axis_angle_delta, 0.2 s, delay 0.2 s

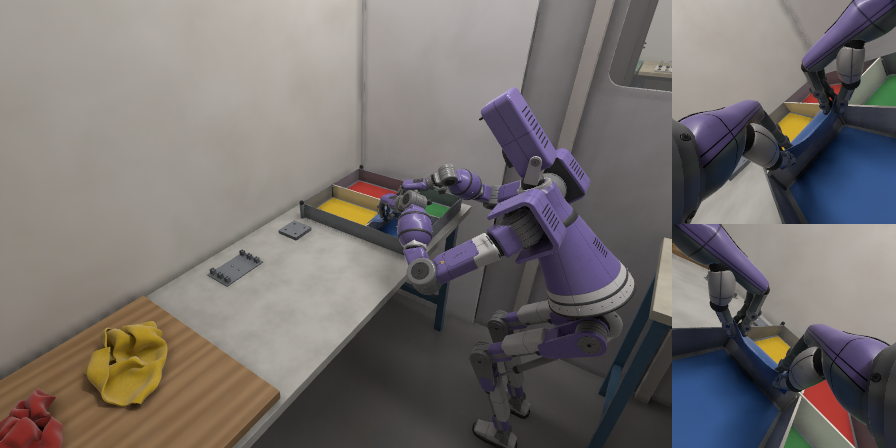R 594 -40 916, 36 15 -92, 85 36 39, 1, tips 17 36 126, 22 53 126, 3 50 127, -13 47 122. L 598 71 917, 35 -16 -92, -84 37 -39, 2, tips 16 -35 126, 21 -53 126, 4 -50 127, -12 -47 121. Base. Camera -109 1337 1760, 52 -68 -52, -80 -60 -2

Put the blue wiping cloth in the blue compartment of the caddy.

right position: -1.4 0.1 -1.2; rotation: -0.47 0.88 0.11 3.2; gripper: 0.0; thumb: -0.1 2.1 -0.7; index: -0.2 -1.1 -0.4; middle: 0.1 -0.7 -0.4; ring: 0.1 0.0 0.0
left position: -1.4 0.1 -1.1; rotation: 0.45 0.88 -0.11 3.0; gripper: 0.0; thumb: 0.0 -1.8 -0.6; index: -0.1 1.1 -0.4; middle: 0.1 0.6 -0.3; ring: 0.0 0.0 0.0
base: 0.0 0.0 0.0
